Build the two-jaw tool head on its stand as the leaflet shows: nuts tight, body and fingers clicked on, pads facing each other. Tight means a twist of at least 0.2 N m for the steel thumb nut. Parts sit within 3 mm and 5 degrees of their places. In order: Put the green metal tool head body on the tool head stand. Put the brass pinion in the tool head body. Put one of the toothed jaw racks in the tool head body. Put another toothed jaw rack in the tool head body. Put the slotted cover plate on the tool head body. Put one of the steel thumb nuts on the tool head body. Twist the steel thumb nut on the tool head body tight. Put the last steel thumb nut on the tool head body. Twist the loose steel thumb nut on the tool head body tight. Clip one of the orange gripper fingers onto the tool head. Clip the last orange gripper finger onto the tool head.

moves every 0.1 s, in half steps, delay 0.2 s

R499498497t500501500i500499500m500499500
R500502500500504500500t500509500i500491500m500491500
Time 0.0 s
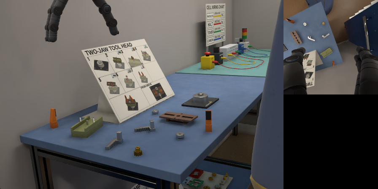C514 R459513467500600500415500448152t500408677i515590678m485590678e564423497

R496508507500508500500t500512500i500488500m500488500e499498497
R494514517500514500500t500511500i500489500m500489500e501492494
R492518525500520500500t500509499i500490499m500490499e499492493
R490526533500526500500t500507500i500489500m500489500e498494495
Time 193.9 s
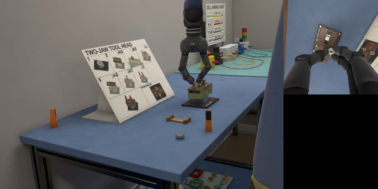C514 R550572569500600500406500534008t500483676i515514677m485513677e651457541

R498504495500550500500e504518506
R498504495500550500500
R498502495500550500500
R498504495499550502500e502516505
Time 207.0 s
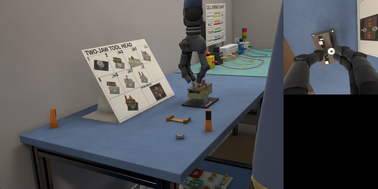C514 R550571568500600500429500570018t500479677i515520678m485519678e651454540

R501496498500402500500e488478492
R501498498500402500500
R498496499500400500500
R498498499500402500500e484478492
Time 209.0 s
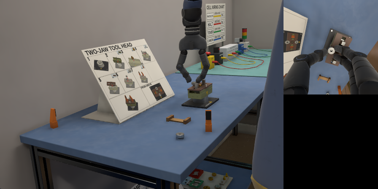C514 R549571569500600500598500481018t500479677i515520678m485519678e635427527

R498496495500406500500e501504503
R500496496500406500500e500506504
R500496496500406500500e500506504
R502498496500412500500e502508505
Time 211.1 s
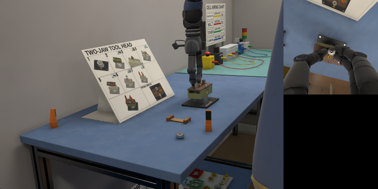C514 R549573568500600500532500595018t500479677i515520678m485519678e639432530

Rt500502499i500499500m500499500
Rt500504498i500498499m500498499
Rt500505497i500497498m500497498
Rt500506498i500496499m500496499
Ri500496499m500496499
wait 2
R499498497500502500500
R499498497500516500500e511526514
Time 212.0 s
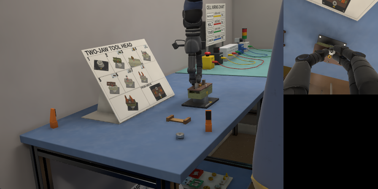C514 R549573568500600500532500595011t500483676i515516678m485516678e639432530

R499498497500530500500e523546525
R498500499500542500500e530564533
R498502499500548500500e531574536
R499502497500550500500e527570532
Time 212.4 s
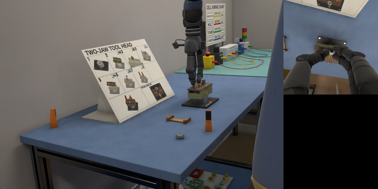C514 R549572568500600500546500589008t500485676i515515678m485515678e641436532

R499502497501550498500
R498502499501552498500
R498502499500552500500
R501502498500552500500
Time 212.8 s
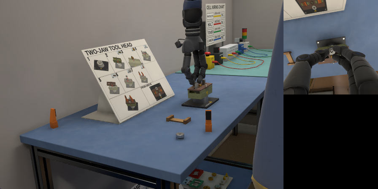C514 R549572568500600500572500570007t500485676i515515677m485515677e647447537

R501502498500550500500
R501502498500550500500
R501502498501550498500
R501502498501552498500
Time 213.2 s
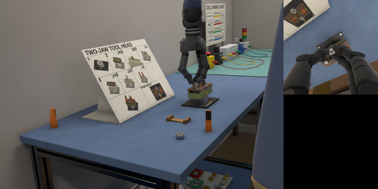C514 R549572568500600500594500533007t500485676i515515677m485515677e648451539

R499502497500550500500e499514506
R501502498500550500500e496504503
R501504498500550500500e497502501
R501502498500546500500
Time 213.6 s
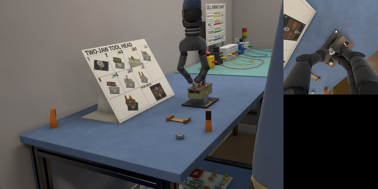C514 R549572569500600500600500497007t500485676i515514677m485514677e649453540

R501502498500538500500
R500504496500524500500
R500502496
hold
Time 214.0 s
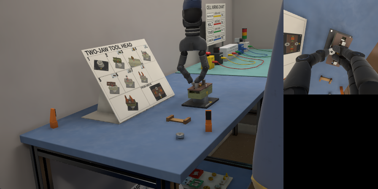C514 R549572569499600500594500466007t500485676i515514677m485515677e649454540

R499496497
hold
hold
Rt500504499i500498499m500498499
Ri500497499m500497499
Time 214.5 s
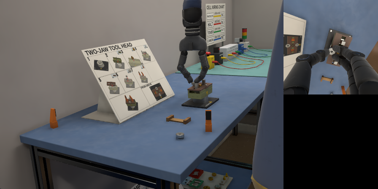C514 R548572569500600500594500465005t500486675i515514677m485514677e649454540

hold
Rt500501499i500499499m500499499
Rt500495500i500503500m500503500
Rt500491501i500506501m500506501
Rt500491502i500507501m500506501
Rt500493502i500505501
Rt500497500i500502500
Rt500499500
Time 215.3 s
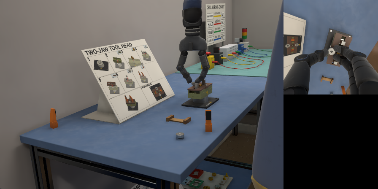C514 R549572569500600500594500465016t500480676i515519678m485519678e649454540

R499498497t500501500
R500500496
R500502496
R500502496
R499502497
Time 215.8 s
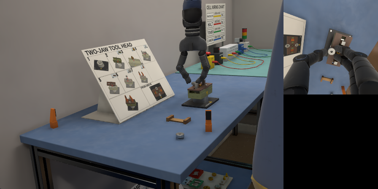C514 R549573569500600500594500465020t500478677i515520678m485520678e649454540

R499502497
hold
hold
hold
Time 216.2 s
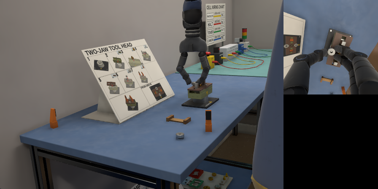C514 R549574569500600500594500465020t500478677i515520678m485520678e649455540

Rt500506500i500495500m500495500
hold
Rt500501499
Rt500503499i500499500m500499500
Rt500511495i500493497m500494497
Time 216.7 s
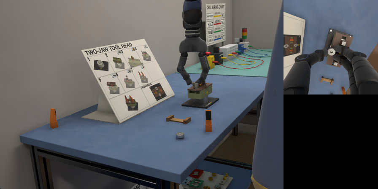C514 R549574569500600500594500465016t500480678i515519678m485518678e649455540

Rt500521491i500486494m500487494
Rt500526488i500481492m500483493
hold
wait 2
Rm500486494
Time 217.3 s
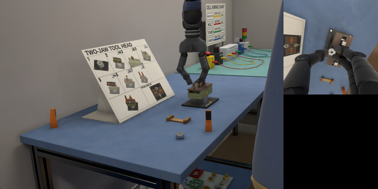C514 R548574569500600500594500465012t500482676i515518678m485515677e649455540

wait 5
R501498498500504500500
R501498498500510500500
R502498496500512500500
R502498496500512500500
R502498496501510498500
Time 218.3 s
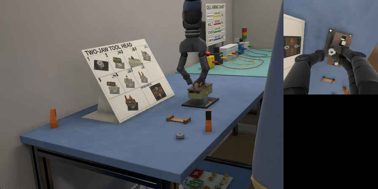C514 R548574569499600500592501462011t500482676i515518678m485515677e650455540

R502498496501510498500
R502498496500512500500
R502498496500512500500
R502498496500512500500
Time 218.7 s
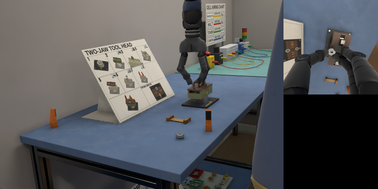C514 R548574569500600500589500455011t500482676i515517678m485515677e650456541

R502498496500512500500
R502498496500512500500
R502498496501512498500
R500498496501512498500
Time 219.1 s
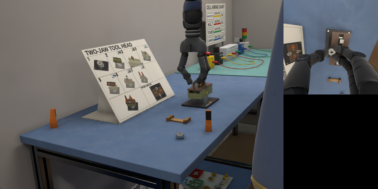C514 R548574569499600500584501446011t500482676i515517678m485515677e650456541

R500498496500512500500
R502498496500512500500
R502500496500512500500
R500500496500512500500
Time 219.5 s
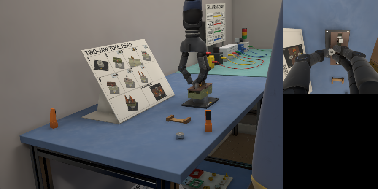C514 R549574569499600500580501439011t500482676i515516678m485515677e651457541

R500500496498512499500
R500500496499512497500
R500500496501512498500
R500500496500512500500e497502501
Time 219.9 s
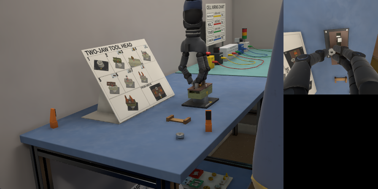C514 R549574569499600500575501434010t500483676i515516678m485515677e651458541

R500500496500510500500
hold
Rt500516493m500487495
R500506496498502499500t500513494i500486494m500487495
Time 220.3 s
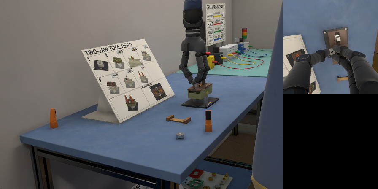C514 R549573569499600501569501428000t500491672i515514677m485513676e651457541

hold
Rt500514493m500486494
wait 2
R500504496t500512495i500487495m500488495
R500502496t500502499i500495498m500495498
Rt500491503i500503501m500504501
R500502496499498497500t500487504i500507501m500507502
R497502496499486497500t500485504i500508501m500509502
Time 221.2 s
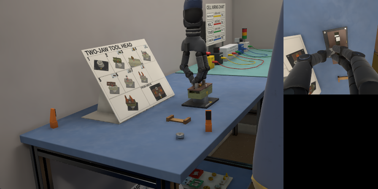C514 R549573569499600501568501427000t500491673i515514677m485513676e651457541

R496504498500472500500t500484505
R496504498500466500500t500484505i500502500m500503500
R499502497498466499500
R497496496496466494500t500501500m500499500
